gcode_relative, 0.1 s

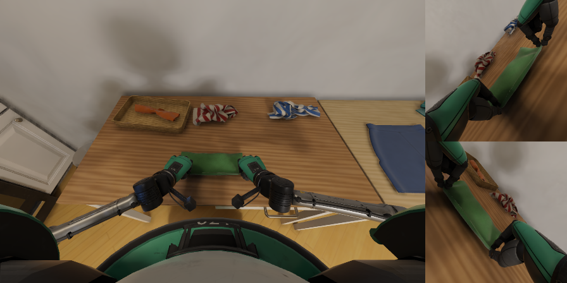R 320 -116 858, 21 0 -98, 92 33 19, 0, tips 16 37 125, 17 50 125, 6 45 63, -10 43 56, -22 42 51. L 319 98 857, 21 0 -98, -89 41 -19, 0, tips 12 -41 126, 17 -52 126, 7 -45 63, -10 -43 56, -22 -41 51. Base. Head 0 52. Camera 94 0 1381, 58 0 -81, 0 -100 0

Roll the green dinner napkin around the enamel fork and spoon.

G4 P0
